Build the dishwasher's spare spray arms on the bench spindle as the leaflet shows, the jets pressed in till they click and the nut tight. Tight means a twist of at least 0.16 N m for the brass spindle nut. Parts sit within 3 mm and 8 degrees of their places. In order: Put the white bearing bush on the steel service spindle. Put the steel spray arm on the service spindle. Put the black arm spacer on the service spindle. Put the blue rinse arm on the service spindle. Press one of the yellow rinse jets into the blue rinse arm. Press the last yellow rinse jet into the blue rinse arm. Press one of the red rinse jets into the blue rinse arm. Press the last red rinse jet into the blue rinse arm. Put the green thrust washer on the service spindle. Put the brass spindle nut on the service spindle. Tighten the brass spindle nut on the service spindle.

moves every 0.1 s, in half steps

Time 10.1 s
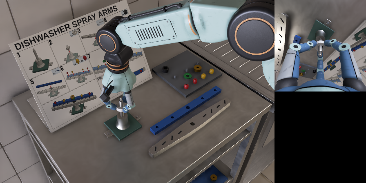C544 R486675413500600500439500579026t500480646i519510646m482511646e556580373

R500542500
R500530500
R500518500
R502508499
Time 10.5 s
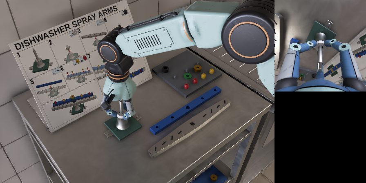C544 R486681413500600500439500579026t500480646i518510646m482510646e554582374

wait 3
Rt500505498i492497497m508496497
R498500501t500501500i499500500m501500500
Rt500498500i502501500m498501500
Rt500496500i503502500m497502500
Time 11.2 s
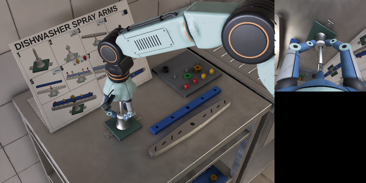C544 R486682413500600500439500579029t500478646i520511646m480511647e554582374

R499500498t500489500i509505500m491505500
Rt500476500i520512500m479512500
R500500500t500480500i517510500m483510500
Rt500487500
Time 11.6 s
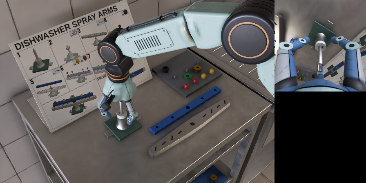C544 R486682413500600500439500579070t500457646i537521647m463521647e554582374

hold
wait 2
R500498500
R500490500
R500478500
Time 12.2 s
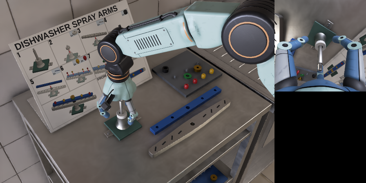C544 R486681413500600500439500579074t500455646i539522646m461523647e554581373

R506454498
R513424499
R529412500
R549414502
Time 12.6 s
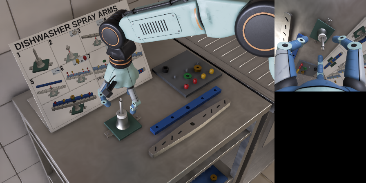C544 R489666413500600500439500579074t500455646i539523646m461523647e560575371

R571434500
R589458498
R599484498
R602506499
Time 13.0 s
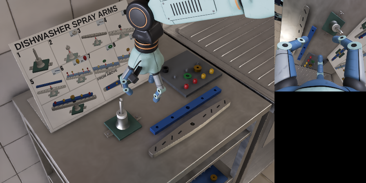C544 R508656413499600500438499579074t500455646i539523646m461523647e575563366

R600526500
R596542498
R589554498
R582564497
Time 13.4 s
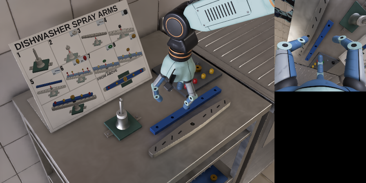C544 R529665412499600500439500579074t500455646i539523646m461523647e585557363

R565568498
R548566497
R529554498
R516538499
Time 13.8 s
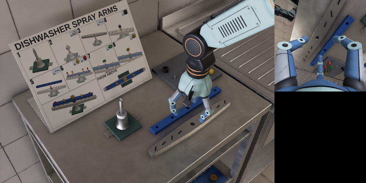C544 R540679412500600500439500579074t500455646i539523646m461523647e586558366

R504522500
hold
R500500500
hold
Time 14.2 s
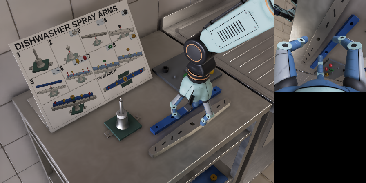C544 R541682412500600500439500579074t500455646i539523646m461523647e585559367

hold
hold
R498516501
R498532501
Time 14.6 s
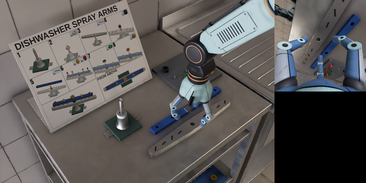C544 R541684412500600500439500579074t500455646i539523646m461523647e584560368

R498542501500502500500
R500544500
R500536500
R500526500
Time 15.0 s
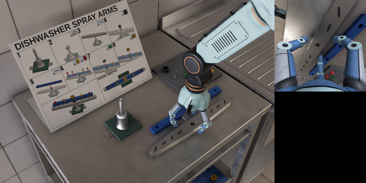C544 R541692412500600500439500579074t500455646i539523646m461523647e581563372

hold
hold
R500500500
hold
R500500500t500510500
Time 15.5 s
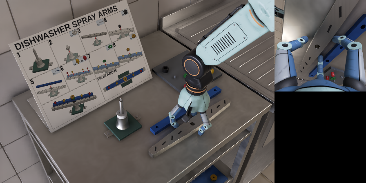C544 R541693412500600500439500579074t500455646i539523646m461523647e580564373

Rt500508504
Rt500514500
Rt500516499
Rt500519496
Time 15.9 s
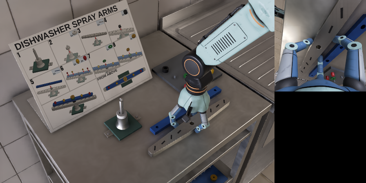C544 R541693412500600500439500579064t500471648i539523646m461523647e580564373

Rt500517497
Rt500515497
Rt500515497
Rt500516496
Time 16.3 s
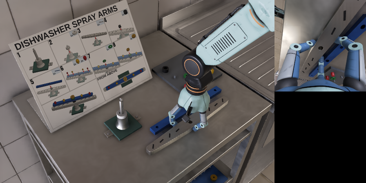C544 R541693412500600500439500579063t500478648i539528646m461528647e580564373

Rt500516496
Ri499494500m501494500
Rt500513495i499492500m501492500
hold
R500498500
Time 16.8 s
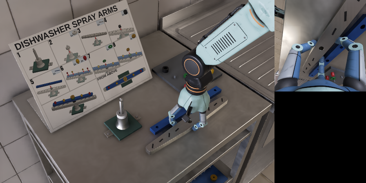C544 R541693412500600500439500579063t500480649i540529647m461529647e580564373

R500488500
R497472499
R488448500
R478428502
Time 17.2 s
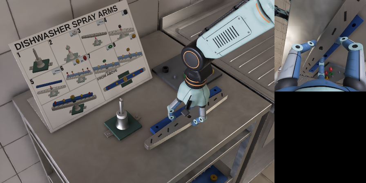C544 R539685412500600500439500579063t500480649i540529647m460529647e582561370

R458418501
R437418498
R422422498
R416428499
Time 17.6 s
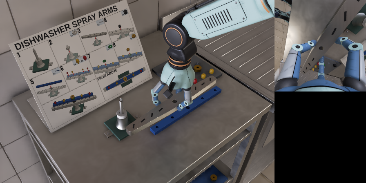C544 R525667412500600500439500579063t500480649i540529647m460529647e582559365

R406438501
R400448503
R396458505
R395468503
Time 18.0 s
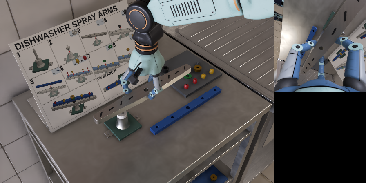C544 R503657413501600500439500579063t500480649i540529647m460529647e573564367

R403484501
R417498501
R445510500
R473514498
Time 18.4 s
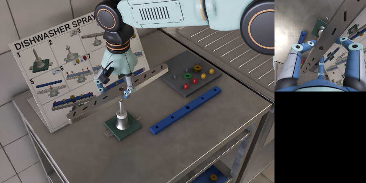C544 R487657413501600500439501579063t500480649i540529647m460529647e560574370

R489508498
hold
hold
hold
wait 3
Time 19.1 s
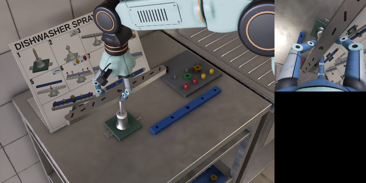C544 R486658412500600500439500579063t500480649i540529647m460529647e559575370

R503508501501500502500
R506518501
R506524501501498502500
R503526501
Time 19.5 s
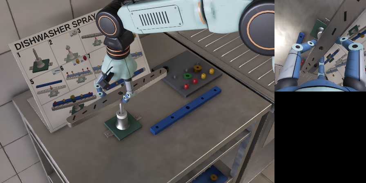C544 R487662413499600500439499579063t500480649i540529647m460529647e560575370

R501524502
R502522499
R500512500
hold
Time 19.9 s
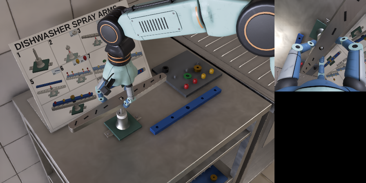C544 R487666413499600501439499579063t500480649i540529647m460529647e559576371

hold
hold
R502516499
R502534499
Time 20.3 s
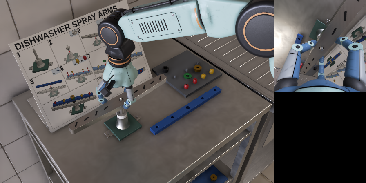C544 R487669413499600501439499579063t500480649i540529647m461529647e559576371

R500546500
R500546500
R500536500
R500522500
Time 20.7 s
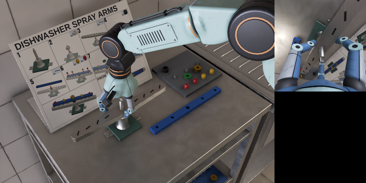C544 R487678413499600501439499579063t500480649i540529647m460529647e556579372

R500508500
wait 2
R498504501t500506498i499496500m501496500
R499504503t500501500i500500501m501500500
R498504504t500498500i502501500m498501500
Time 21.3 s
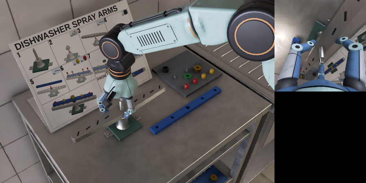C544 R487678413499600501439499579064t500479649i540530647m461530647e556579373

R497504507t500496500i504502500m496502500
R495502508t500485498i510504499m489504500
R495502508t500471497i515504500m485504500
R496500505t500471496i510501500m490501500
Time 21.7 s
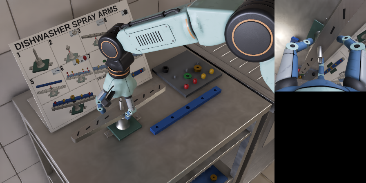C544 R486678414499600501439499579086t500464648i548533647m452533647e555581373

R498498504t500484498i503497500m497497500
R498496504t500497500i496495500m504495500
R498494504t500503501i493495500m507494500
R498484501i492495500m508495500
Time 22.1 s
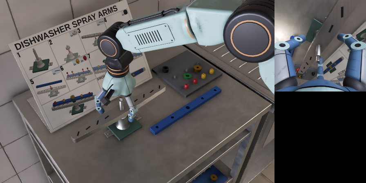C544 R486678415499600501439499579095t500449646i550529647m451529647e555581374

R498474501m506496500
R497456499i496497500
R498444497
R501442497
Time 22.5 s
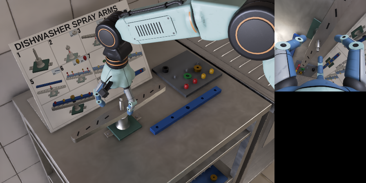C544 R485669415499600501439499579085t500450647i544525647m456525647e557578372

R502450499
R502466499
R500478500
R500490500
